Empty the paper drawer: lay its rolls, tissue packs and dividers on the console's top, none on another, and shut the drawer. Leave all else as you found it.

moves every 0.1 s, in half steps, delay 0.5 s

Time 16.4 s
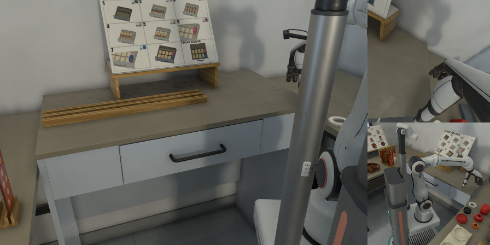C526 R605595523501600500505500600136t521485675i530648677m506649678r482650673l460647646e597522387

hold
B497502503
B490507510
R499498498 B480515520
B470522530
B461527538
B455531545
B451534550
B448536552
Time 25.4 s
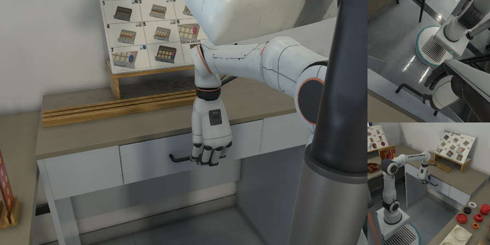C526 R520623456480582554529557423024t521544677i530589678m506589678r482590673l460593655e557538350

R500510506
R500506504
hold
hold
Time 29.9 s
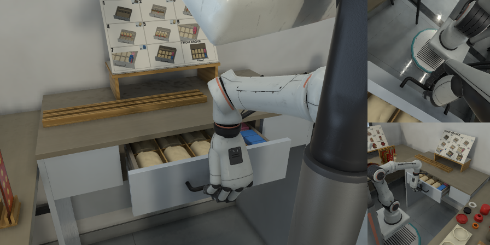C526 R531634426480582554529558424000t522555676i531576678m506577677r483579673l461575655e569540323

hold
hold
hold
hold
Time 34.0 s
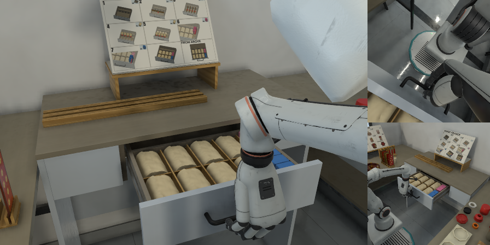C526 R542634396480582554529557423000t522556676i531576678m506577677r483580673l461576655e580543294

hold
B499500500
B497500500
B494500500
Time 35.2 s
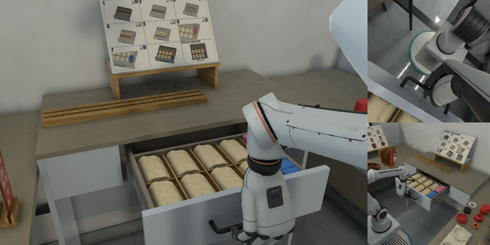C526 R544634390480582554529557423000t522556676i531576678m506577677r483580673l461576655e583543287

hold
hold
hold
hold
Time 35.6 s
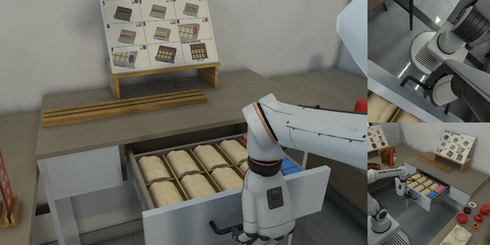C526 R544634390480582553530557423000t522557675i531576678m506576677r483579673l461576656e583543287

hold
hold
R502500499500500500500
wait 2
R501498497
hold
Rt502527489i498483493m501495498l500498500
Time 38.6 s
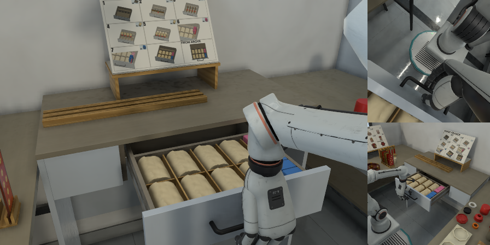C526 R544634390480582554530557424023t521545676i530589678m505589677r483590673l461593655e583543287

R501458502t500496500i500499500e499458503
R501460502e499458503
R501458502e500458500
R501458502e500458500
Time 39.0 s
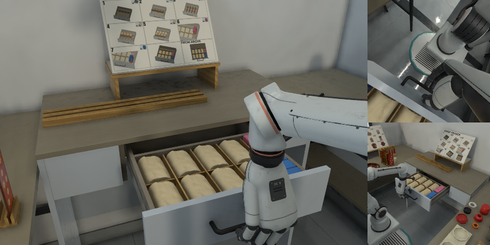C526 R544627389480582554530557424026t521544677i530591678m505591678r483590673l461593655e583538286

R501460502t500498500e501460502
R500464500t500502500e501460502
R500478500e499464503
Rt500502500
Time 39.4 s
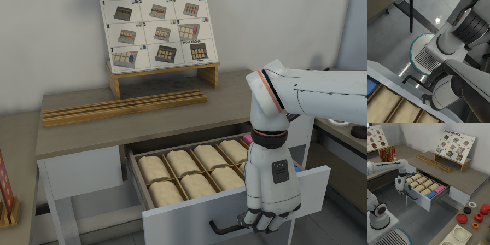C526 R544617390480582554530557424024t521544676i530589678m506589678r483590673l461593655e583529286

hold
Rt500501500
hold
hold
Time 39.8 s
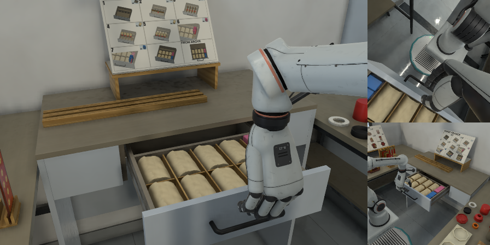C526 R544609390480582554530557424026t521541677i530589678m506589678r483590673l461593655e583520286

R503496507498486494500
R506492515496472489500
R506490519493468488500
R506490519492468486500
R506488519494468485500
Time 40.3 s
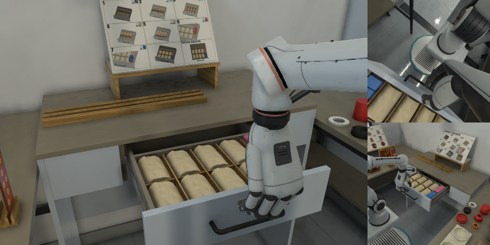C526 R544609390480582554530557424024t521544677i530589678m506589678r483590673l461593655e583518287

R505488517494468485500
R507490517495468487500
R505492517495468487500
R505492517495468487500
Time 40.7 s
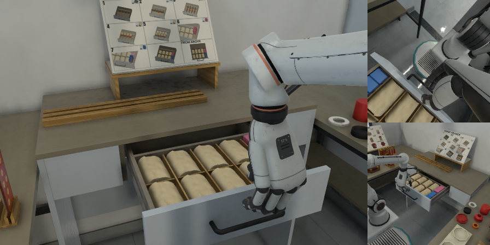C526 R545607392476585547545553428024t521544677i530589678m506589678r483590673l461593655e581516291

R505490517494468485500
R504492516494470485500
R505492517497468486500
R505490517495468487500
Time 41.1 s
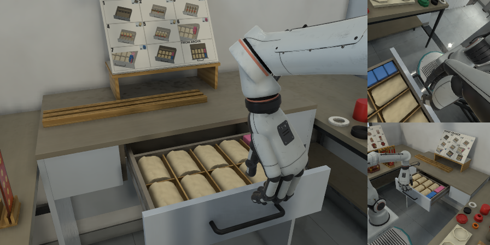C526 R546605395475590536567543440024t521544677i530589678m506589678r483590673l461593655e579515297

R505488517495468487500
R503490518495468487500
R502490516495468487500
R504490516495470487500
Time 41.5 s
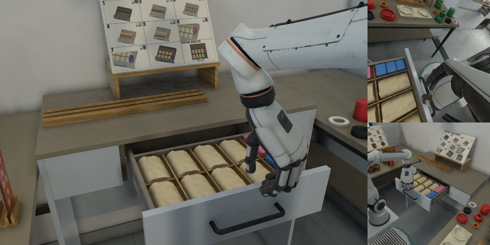C526 R547603398477594526584533457024t521544677i530589678m506589678r483590673l461593655e577514302

R504490516495468487500
R502490516495468487500
R502490516495468487500
R504492516495468487500
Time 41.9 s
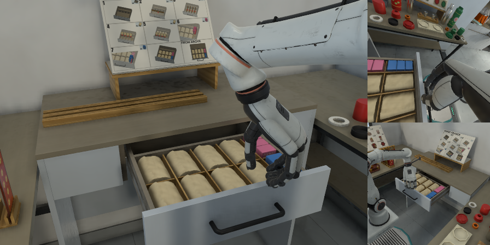C526 R548601402481597516595522479024t521544677i530589678m506589678r483590673l461593655e576513305

R504492516495468487500
R501490514496468489500
R501490514496470489500
R503494507499482492500
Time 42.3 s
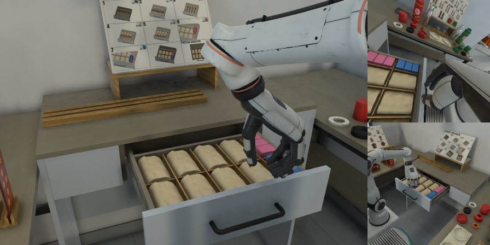C526 R549599405488599507599512503024t521544677i530589678m506589678r483590673l461593655e575513307

hold
R502498499
hold
R502500499500500500500
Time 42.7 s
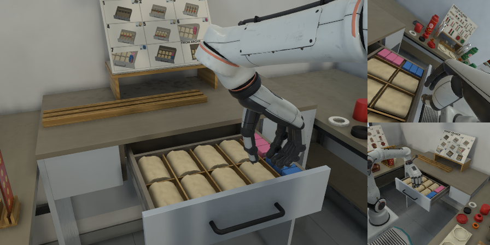C526 R550598408497600500596503527024t521544677i530589678m506589678r483590673l461593655e575513308

hold
Rt500498500i500503501m500499500
R500498500t500486503i499517504m501491494r500493496l500499499
Rt500465503i496535503m502474467r502474477l505483492
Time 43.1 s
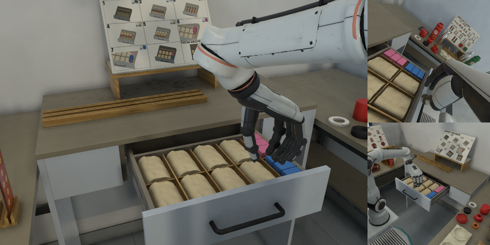C526 R550597410501600499594500535024t521544677i530589678m506589678r483590673l461593655e575513308

Rt501456500i494547498m502475445r503464448l509467471
Rt501459496i493537495m502486447r502478441l509466446
Rt500474495i495522495m501499466r501496451l503485446
Rm501501485l500499468
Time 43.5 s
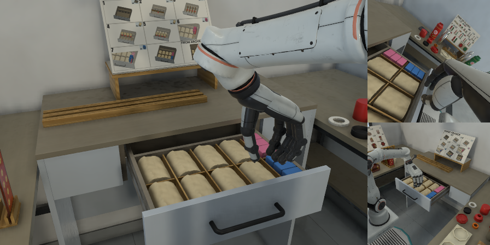C526 R550597409501600499594500535026t521542677i530592679m506588677r483590673l461593655e575513308

Rm500501493r500502492l501500489
Rt500498500r500500497l501500497
Rm500500499r500500498l500500497 B501500500
Rl500501496 B510500500
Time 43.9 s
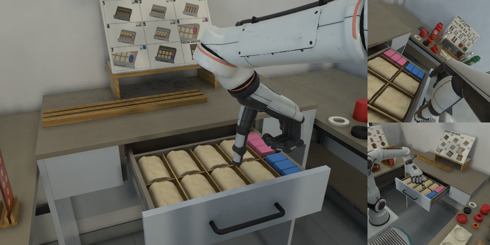C526 R550597409501600499594500535088t522492677i523643678m508561616r486554610l470554610e575513308

B524500501
B539500502
B549500502
B555500502
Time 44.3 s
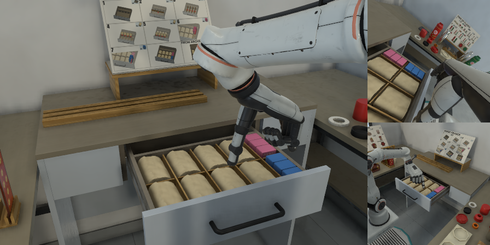C526 R550597410501600499594500535100t521484675i521648676m508562605r486557595l470555588e575513308

B554500502
B548500501
B536500501
B521500501
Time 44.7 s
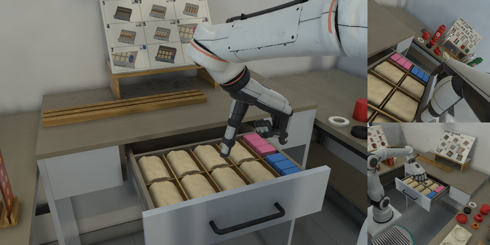C526 R546597421500600500594500535100t521484675i521648676m509562605r486557594l470556585e572513317

hold
hold
hold
hold
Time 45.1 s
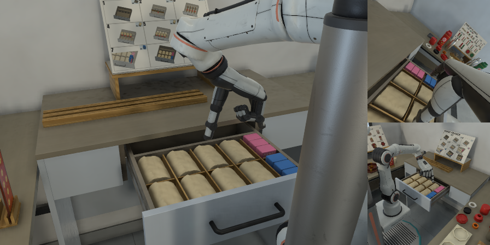C526 R538597442501600499594500535100t522484675i521648676m509562605r486557594l470556585e564513339

hold
hold
hold
hold
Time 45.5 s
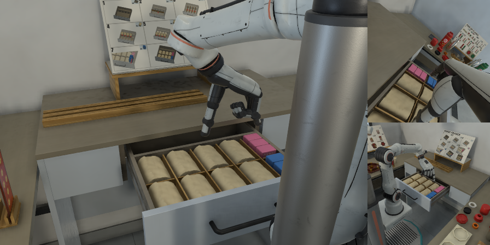C526 R536597445501600499593500536100t522484675i521648676m509562605r486557594l470556585e562513343

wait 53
R502514499t500509502i500490502
R502528499t500515502i500484502
R504532499t500515501i500485501
R504530499t500510500i500489500
R503532497t500509500i500490500
R501532497t500511500i500489500
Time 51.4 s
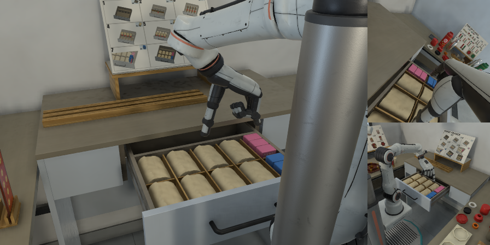C526 R536597445501600499593500536100t522484675i521648676m509562605r486557594l470556585e562513343

R501532497500502500500t500510500i500490500
R503532497t500509499i500489496
R504532499t500509499i500489489
R504530499503500501500t500509496i502488481
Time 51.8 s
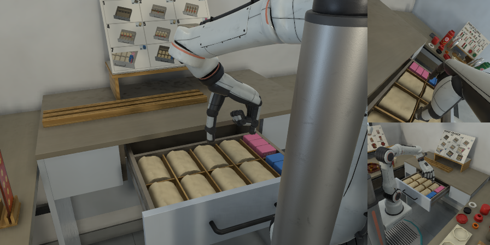C526 R537603445501600499593500536073t522501677i521629678m509562605r486557594l470556585e561513344

R502530499t500509490i502489483
R502528499t501510482i502490491
R502518499t500506487i501490498
Rt500504490i501489500
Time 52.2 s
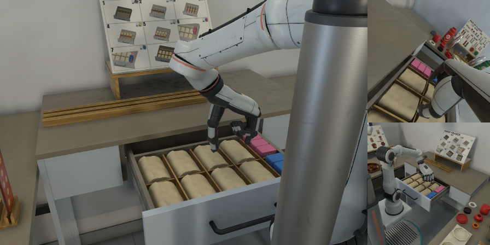C526 R537611444501600499594500535053t522514677i521614677m509562605r486557594l470556585e560513346

Rt501508495i501494500
Rt502511496i501494499
R502500499t502509498
Rt501506500
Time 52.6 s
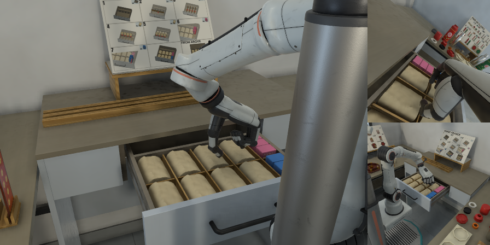C526 R537618444501600500594500535031t523527666i524598657m509562605r486557594l470556585e559513348

Rt500508500i500498500
Rt500502498i501495498m500500499r500500499l500500498
Rt500499500i500499500m500500501r500501500l500499499
Rt500503500m500500501r500500501
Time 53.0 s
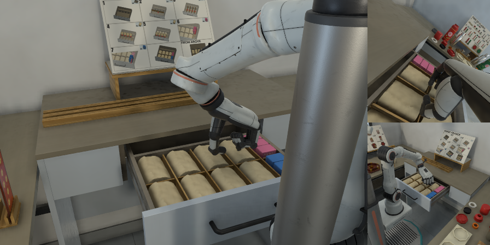C526 R537618444500600500594500535019t523535656i525589657m509562605r486557594l470556585e559513348

Rt500505499i500496499m500500499r500500499l501500499
R501504502t500504500i500496500m500501500r500500501l501500500
R503508501t500504501m500500501
R503510501m500500501r500500501l500500501
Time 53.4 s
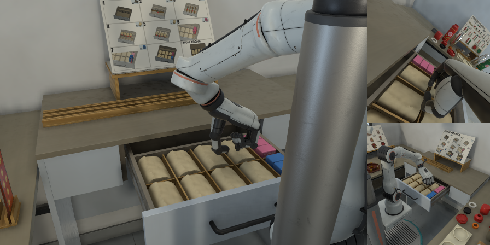C526 R538619444500600500594500535006t524546654i526585656m509562605r486557593l470556585e559513348

R502510499498500501500t500500499
R502512499t500506497i501493497m500500497r500500497l500501498
R502510499t500501500i500499500m500501500r500500499l501500500
R502510499t501505499i501496498m500500498r500500498l501500499
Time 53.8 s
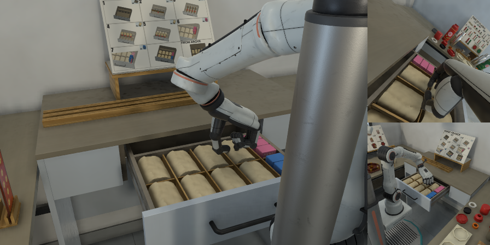C526 R538619444500600500594500535002t525548654i526582656m509562604r486557593l470555584e559513348

R503510501t500499502i500503502m500500502r500500501l500500501
R501508502i499503501r500500501l500500501
R500506500
R502506499
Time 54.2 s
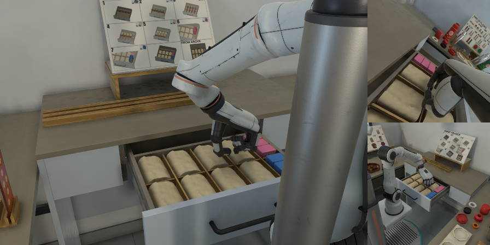C526 R538621444500600499594500535000t525551653i526580656m509561604r486557593l469556584e558513349

R502506499
R502506499
R502506499
R502506499
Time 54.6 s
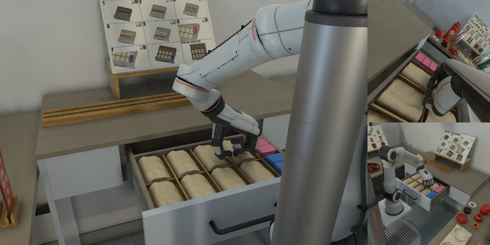C526 R538624444500600499594500535000t525553655i526580656m509561605r486557593l470556584e557513350

R500508500
R500506500
R502504499
R502504499
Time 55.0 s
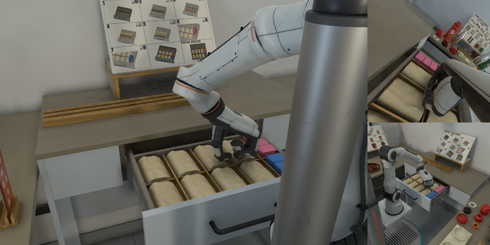C526 R538625444500600499594500535000t525553655i526581656m509562605r486557594l470555585e557513351

R502506499
R500506500
R500506500
R500508500
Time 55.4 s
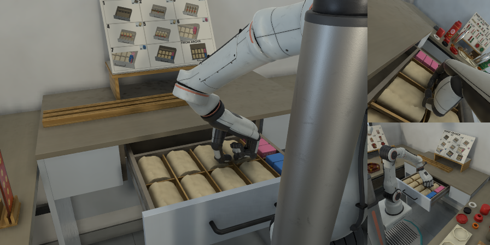C526 R538627444500600499594500535000t525553655i526581656m509562605r486557594l470555585e556513352

R502508499i500500501
R502508499t500499500
R500510500
R500510500
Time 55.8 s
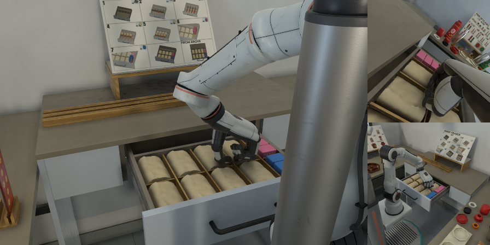C526 R538628444500600499594500535000t525553655i526581656m509562605r486557594l470555585e556513352

R502498499t500499500
hold
hold
hold
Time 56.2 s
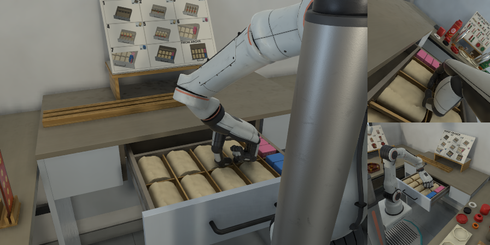C526 R538629444500600499594500535000t525553655i526581657m509562605r486557594l470555585e556513353

hold
hold
hold
Rt500501500i500499500
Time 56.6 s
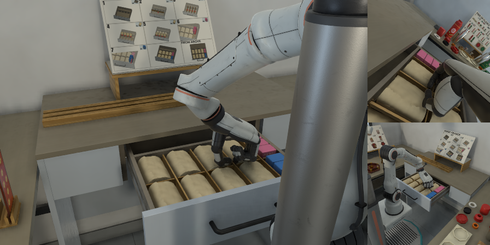C526 R538629444500600499594500535000t524552654i526581657m509562605r486557594l470555585e556513353

Rt500505500i500495500
hold
Rt500504500i500495500
Rt501500500i500499500
Rt501503498i501496497m500500498r500500498l501500499
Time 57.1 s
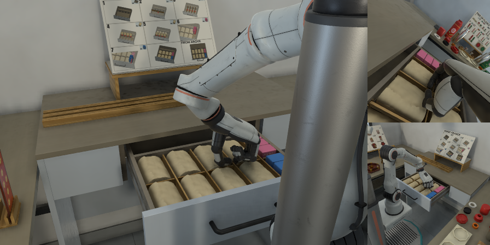C526 R538629444500600499594500535000t524552654i526581657m509562605r486557594l470555585e556513353

R500502500t501505498i501495497m500500496r500500496l501500496
Rm500500495r500500496
Rm500500495r500500496l501500496
Rt501505498i501495498m500500495r500501496l500501497
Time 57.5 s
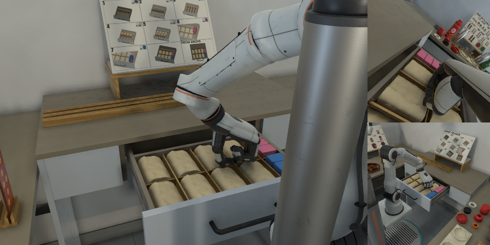C526 R538629444500600499594500535000t524555655i526577657m509561605r486557594l470555585e556513353

Rt501506497i501494497m500500496r500501496l500501497
Rm500500496r500501497l500501497
Rt501507497i501493497m500501497r499501497l500501497
R500500500t501508496i501493496m500501497r499501497
R502498499i501492496m500501497r500501497l500501498
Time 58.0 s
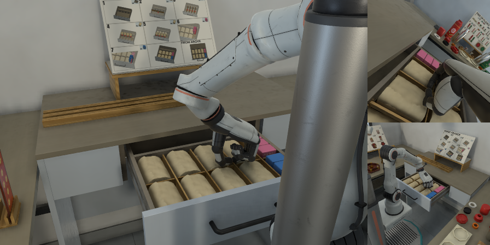C526 R538629444500600499594500535000t524556655i526576656m509562599r486557588l470556580e556513353

R503496501
R503492501t502509496m500501497r500502498l500501498
R502490499
R502490499
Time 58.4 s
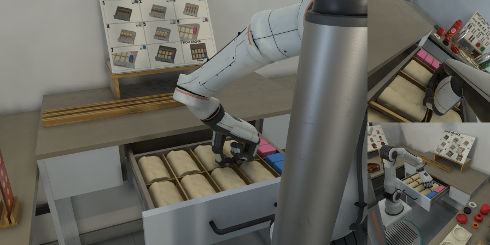C526 R538629444500600499594500535000t524556655i526576657m510562594r486558584l469557576e556513353

R500490500t501509495i502491495r499501498l501501499
R500488500
R500484500
R500484500
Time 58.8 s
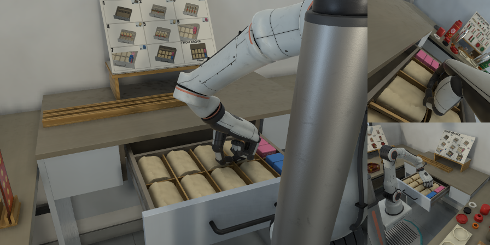C526 R538628444500600499594500535000t524556655i526575657m510564590r486560581l469559574e556513352

R500484500
R502486499
R502486499
R502484499
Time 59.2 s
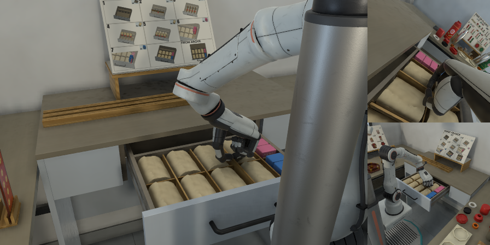C526 R538626444500600499594500535000t525556655i527575657m510564590r485561580l469560572e557513351

R502484499
R502484499
R500484500
R500490500
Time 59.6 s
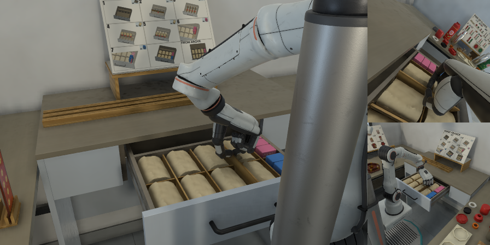C526 R538622444500600499594500535000t525556655i527575657m510564590r485561580l469560572e558513350

hold
hold
R500490500
R500480500
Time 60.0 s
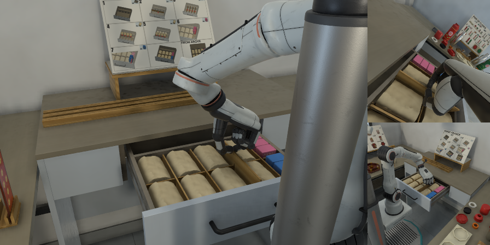C526 R538619444500600499594500535000t525556655i527575657m510564590r485561580l469560572e559513348

R500474500
R502476499
R502478499
R502478499500500500500
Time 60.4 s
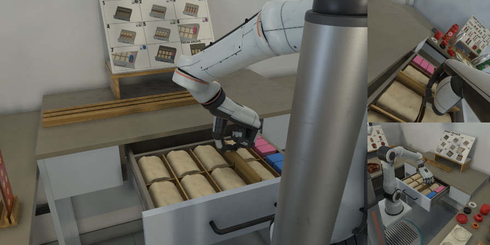C526 R538618444500600499594500535000t525556655i527575657m510564590r485561580l469560572e559513348

R500478500
R498476501
R498470501
R500464500
